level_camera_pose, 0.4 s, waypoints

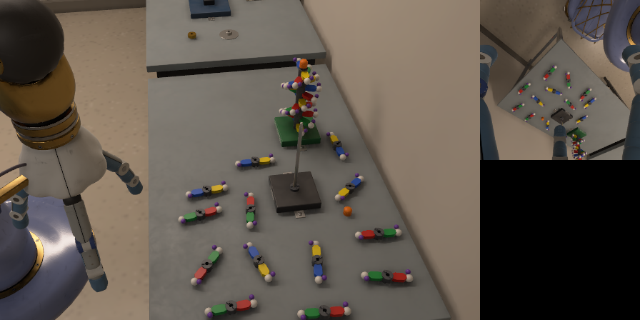R -189 457 365, 0 100 0, -39 0 92, 142, tips 0 -82 147, 71 41 147, -71 41 147. Base. Camera 1675, 0 69 72, 100 0 0
R453614341500600500461500592142t500500500i500500500m500500500 B500500500

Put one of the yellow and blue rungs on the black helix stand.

B549592406
